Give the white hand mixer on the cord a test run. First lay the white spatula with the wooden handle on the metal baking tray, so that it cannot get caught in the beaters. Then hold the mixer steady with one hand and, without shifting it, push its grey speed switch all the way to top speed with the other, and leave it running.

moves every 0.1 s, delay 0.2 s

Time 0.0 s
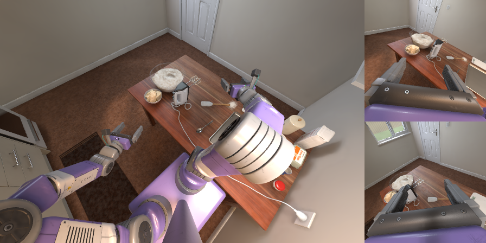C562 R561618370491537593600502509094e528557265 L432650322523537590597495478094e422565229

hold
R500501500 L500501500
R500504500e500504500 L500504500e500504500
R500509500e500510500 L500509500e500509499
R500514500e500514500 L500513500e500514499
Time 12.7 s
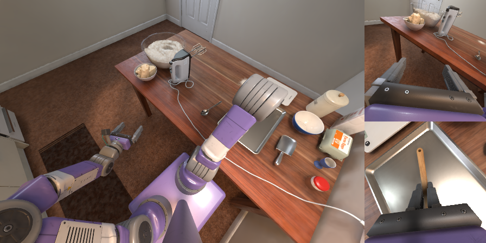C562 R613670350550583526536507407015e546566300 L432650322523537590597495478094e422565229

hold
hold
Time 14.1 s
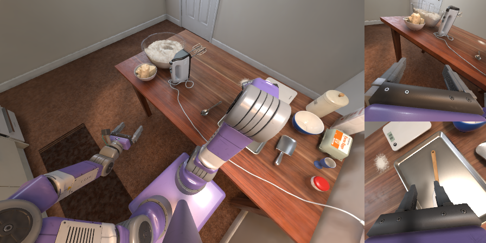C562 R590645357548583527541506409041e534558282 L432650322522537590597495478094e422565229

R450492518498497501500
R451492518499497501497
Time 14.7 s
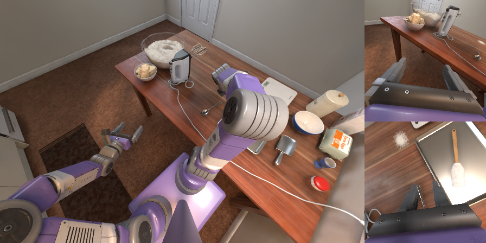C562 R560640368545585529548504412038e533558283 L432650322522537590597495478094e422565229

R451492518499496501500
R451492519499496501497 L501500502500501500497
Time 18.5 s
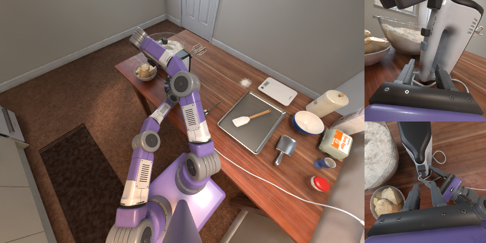C562 R472633411535588531567500425029e501594339 L482658422503510599600500497053e461637293

L500499500
L500500500500500500460
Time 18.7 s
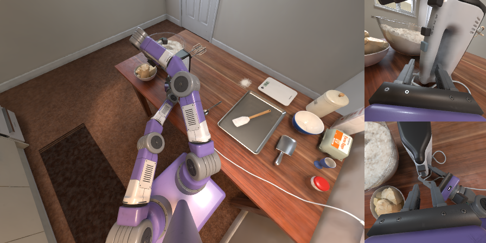C562 R472633411535588531567500425029e501594339 L482658423503509600600500497053e462639293

L500500500500500500460
L500500500500500500460
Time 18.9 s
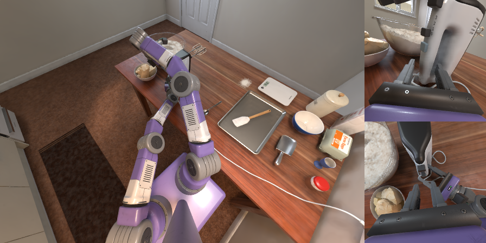C562 R472633411535588531567500425029e501594339 L482658423503509600600500497053e462639293

L500500500500500500460
L499500500500500500463
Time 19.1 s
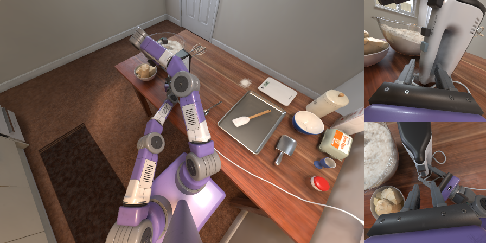C562 R472633411535588531567500425029e501594339 L483658423503509600600500497035e462639293

L499500500
hold
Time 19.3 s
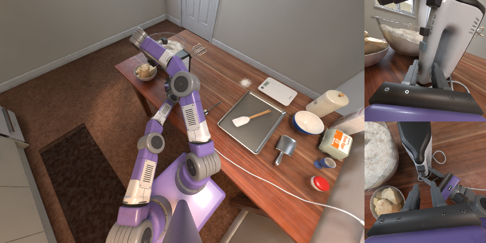C562 R472633411535588531567500425029e501594339 L482658423503509600600500497035e462639293

hold
R503507504
R506514508500500500497
R508515509500501500497
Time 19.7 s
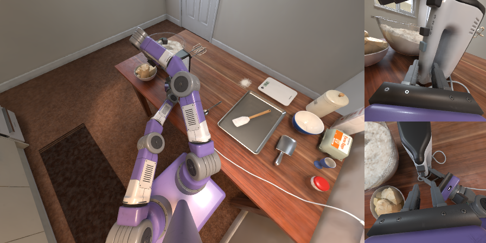C562 R472633412535588531567500426029e502594339 L482658423503509600600500497035e462639293

R507513508
R506511506
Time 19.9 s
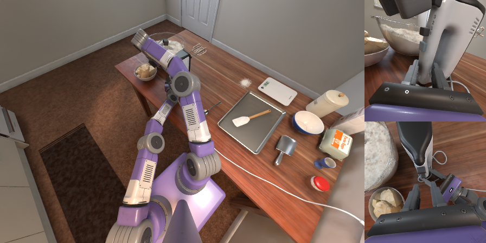C562 R474637414535588531566500425029e502596340 L482658423504509600600500496035e462639293

R506510505
R504506503
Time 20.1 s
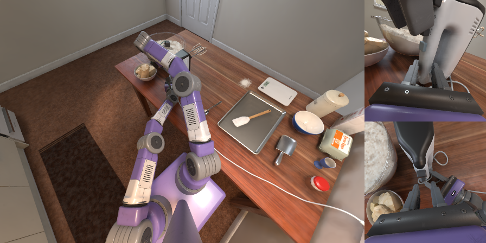C562 R475639415535588531566500425026e503597341 L482658423504509600600500496035e462639293

hold
hold
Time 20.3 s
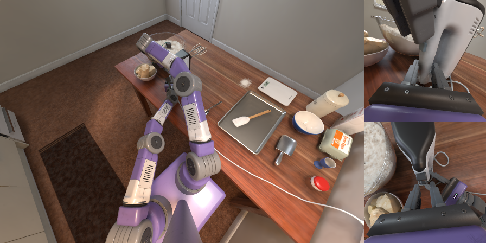C562 R476641416535588531566500425026e504597341 L482658423504509600600500496035e462639293

R500499500500500500482
hold
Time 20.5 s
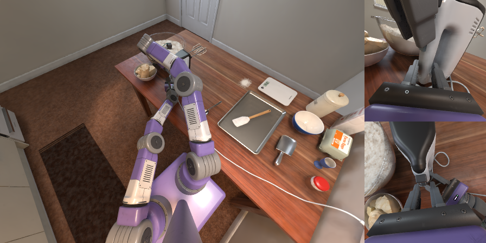C562 R476641416535588531566500425026e504597341 L482658423504509600600500497035e462639293

hold
hold
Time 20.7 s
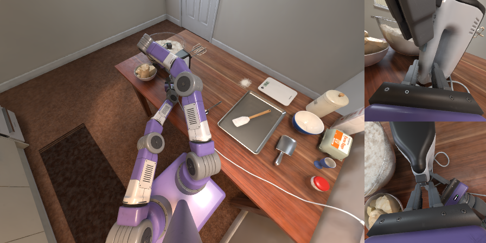C562 R476641416535588531566500425011e504597341 L483658423503509600600500497035e462639293

hold
R500498499
R500495499
R500492499
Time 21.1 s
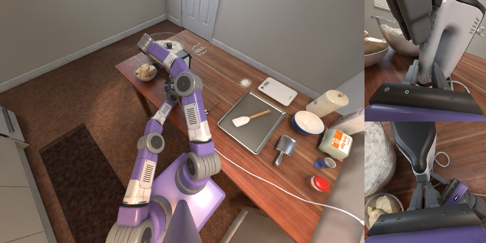C562 R476641416535588531566500425011e504597341 L483658423503509600600500497035e462639293

R500491499
R500492500
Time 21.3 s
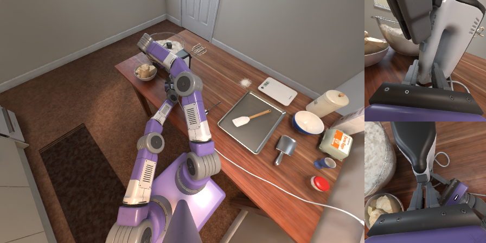C562 R476640416535588531566501425011e504597341 L482658423503509600600500497035e462639293

R500492500
R500493500
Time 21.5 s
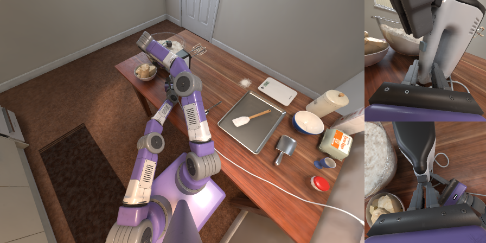C562 R476638416535588531566501425011e503597341 L483658423503509600600500497035e462639293

R500494499
hold
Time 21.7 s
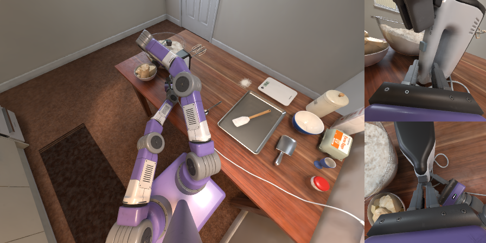C562 R476637416535588531566500425011e502597340 L482658423504509600600500496035e462639293

hold
hold
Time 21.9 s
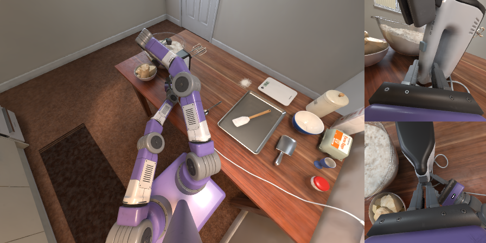C562 R476636416535588531566500425011e502596340 L482658423504509600600500496035e462639293

hold
hold
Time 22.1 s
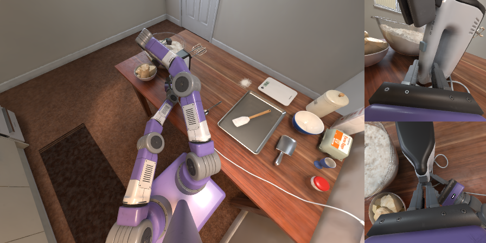C562 R476636416535588531566500425011e502596340 L482658423504509600600500496035e462639293

hold
hold
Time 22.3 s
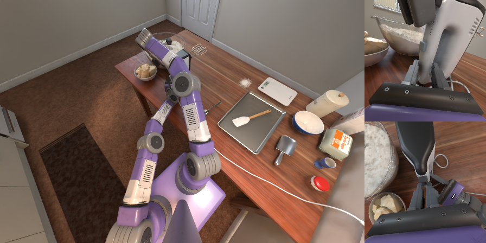C562 R476636416535588531566500425011e502596340 L482658423504509600600500496035e462639293

hold
hold
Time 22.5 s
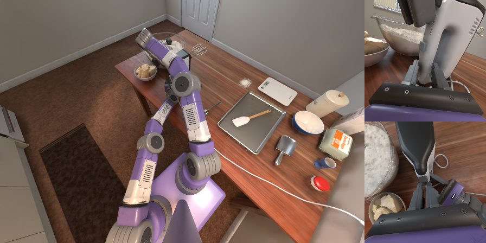C562 R476636416535588531566500425011e502596340 L482658423504509600600500496035e462639293

hold
hold
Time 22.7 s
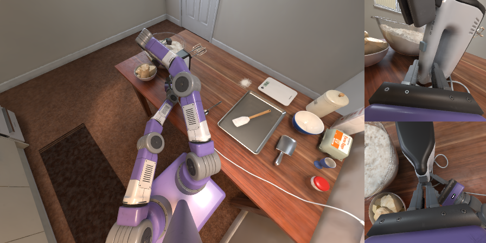C562 R476636416535588531566500425011e502596340 L482658423504509600600500496035e462639293

hold
hold
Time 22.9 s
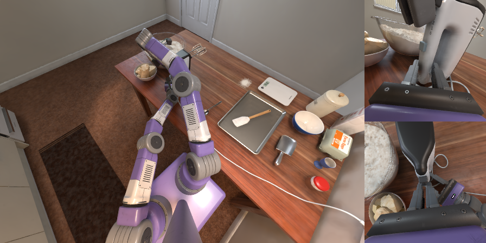C562 R476636416535588531566500425011e502596340 L482658423504509600600500496035e462639293

hold
hold
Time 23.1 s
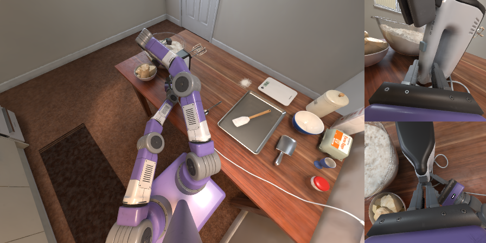C562 R476636416535588531566500425011e502596340 L482658423504509600600500496035e462639293

hold
hold
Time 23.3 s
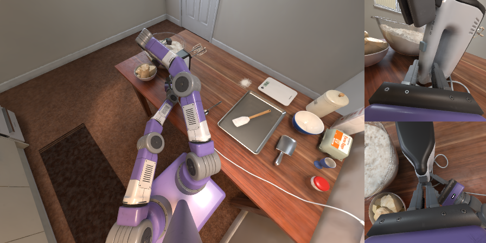C562 R476636416535588531566500425011e502596340 L482658423504509600600500496035e462639293

hold
hold
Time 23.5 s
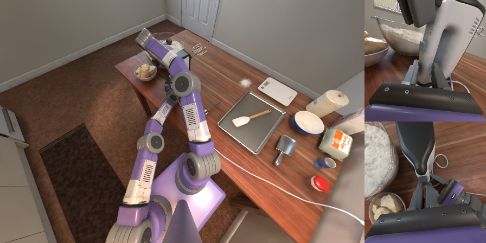C562 R476636416535588531566500425011e502596340 L482658423504509600600500496035e462639293

hold
hold
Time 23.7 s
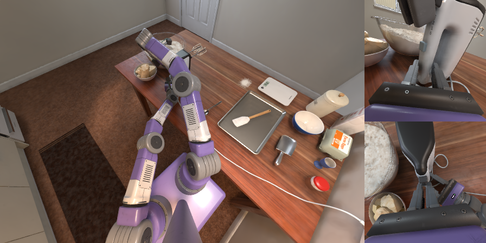C562 R476636416535588531566500425011e502596340 L482658423504509600600500496035e462639293

hold
hold
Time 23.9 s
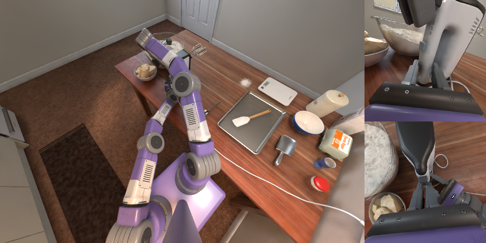C562 R476636416535588531566500425011e502596340 L482658423504509600600500496035e462639293

hold
hold
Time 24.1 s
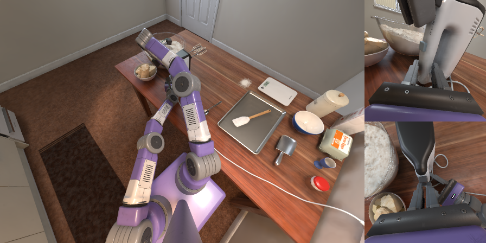C562 R476636416535588531566500425011e502596340 L482658423504509600600500496035e462639293

hold
hold
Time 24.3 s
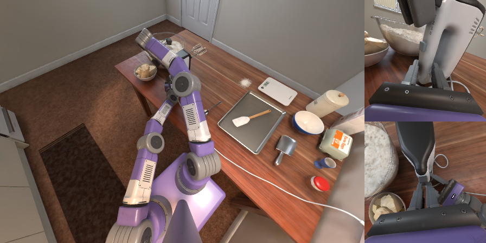C562 R476636416535588531566500425011e502596340 L482658423504509600600500496035e462639293

R499498500500500499516
R499499500
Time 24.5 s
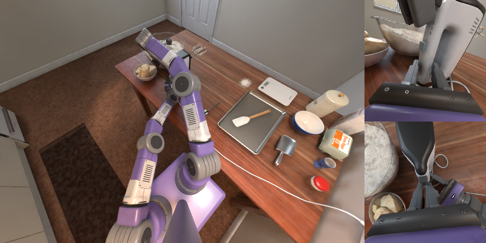C562 R476636416535588531566500425011e502596340 L482658423504509600600500496035e462639293

L499500500501499500518
R500499499
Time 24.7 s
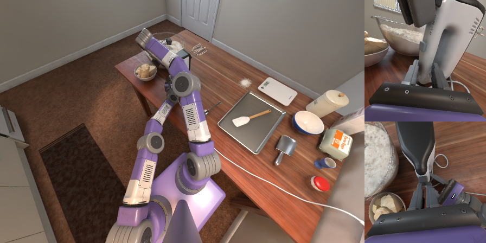C562 R476636416535588531566500425011e502597340 L482658423504509599600500496035e462639293

L500500500500499500500
hold
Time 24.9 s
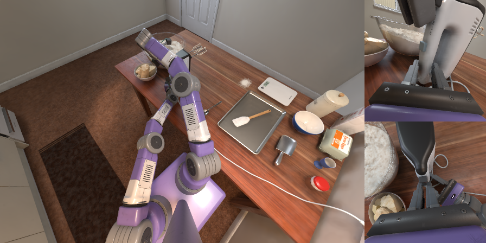C562 R476636416535588531566500425022e502597340 L482658423504509600600500496040e462639293

R500501500
hold
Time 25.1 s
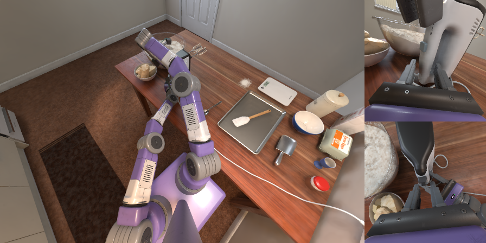C562 R476636416535588531566500425027e502596340 L482658423503509600600500497053e462639293

R499499499
R495492496 L500500500
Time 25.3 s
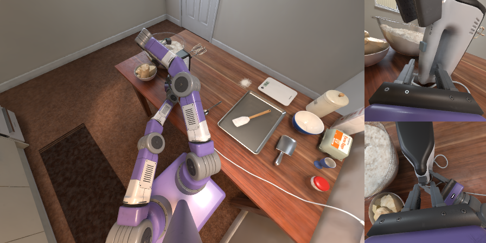C562 R476636416536588531566500425027e502597340 L482658423503509600600500497053e463639293

R491484492500500500506 L500500499
R489480488 L500499493499500500500
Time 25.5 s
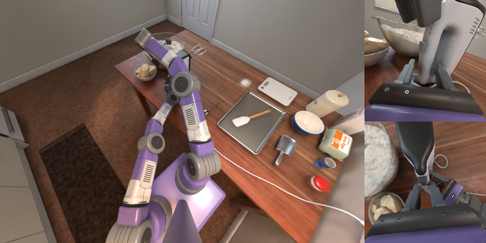C562 R475634415535588531566500425027e501596340 L482658423503509600600500497053e463639293

R490477485500500500534 L499497486497500500500
R492475479 L499497482496500500500
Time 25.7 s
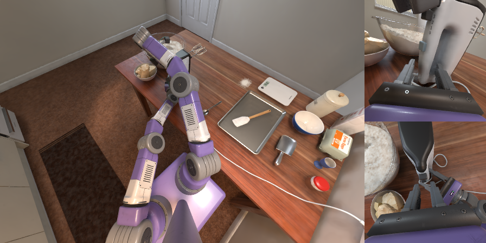C562 R473631414535588531566500425027e499595339 L482659422503509600600500497053e460636293

R494474474500500500540 L499497481495500500500
R495475475500500500540 L500496477493500500500
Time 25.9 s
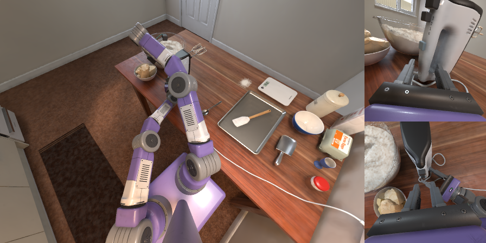C562 R471626410535588531566500425032e499592336 L482658419503512599600500497053e454629293

R495477477500500500540 L499493473492500500517
R496483482 L499489466493500501500e482456486
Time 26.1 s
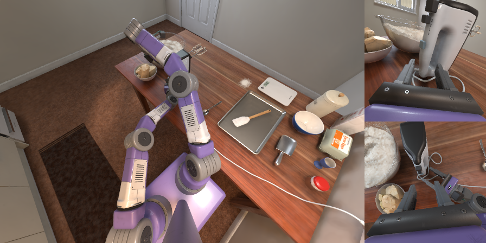C562 R470619403535588532566500425068e500588334 L482657413503517599600500497053e449622292

R498488488 L498485462494500501533
R499494493 L499484463495500500500
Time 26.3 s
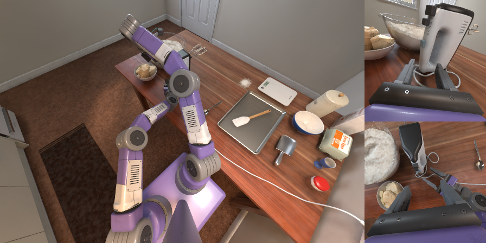C562 R469615399535588532566500425094e501585332 L482655406503522597600500497053e445613289

L499486468497500500536
L499489476498500500500
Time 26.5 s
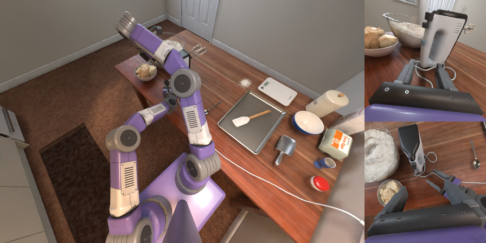C562 R469613397535588532566500425094e501584331 L481652399503525597600500497065e441604285

R501500501 L500492483
L501495491
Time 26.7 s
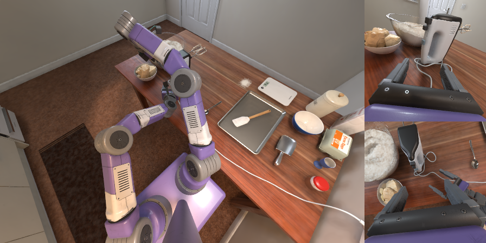C562 R469613397535588532566500425094e501584331 L481649392503527596600500497093e438599282

hold
hold
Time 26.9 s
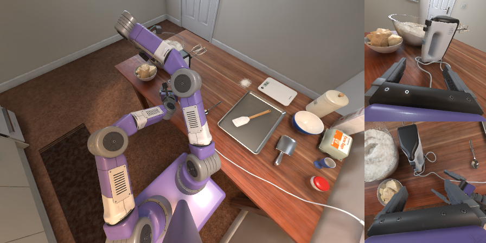C562 R469613397535588531566500425094e501584331 L481647389503527596600500497094e438597281

hold
hold
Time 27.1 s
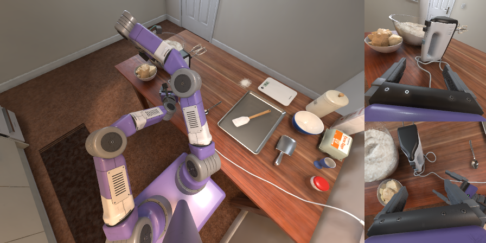C562 R469613397535588531566500425094e501584331 L481647389503527596600500497094e438597281

hold
hold
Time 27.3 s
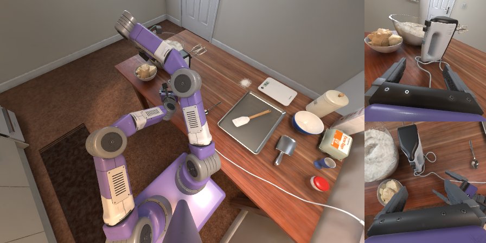C562 R469613397535588531566500425094e501584331 L481647389503527596600500497094e438597281

hold
hold
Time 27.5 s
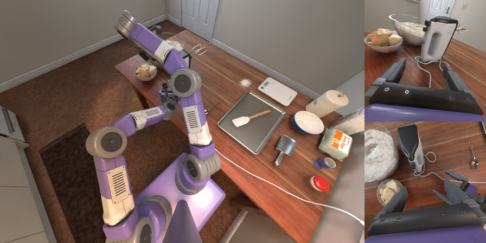C562 R469613397535588531566500425094e501584331 L481647389503527596600500497094e438597281

hold
hold
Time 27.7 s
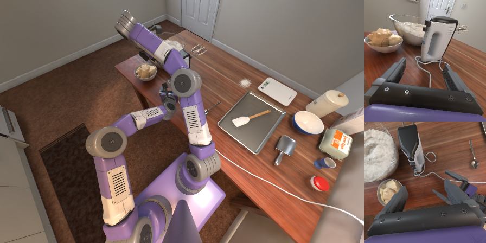C562 R469613397535588531566500425094e501584331 L481647389503527596600500497094e438597281

hold
hold
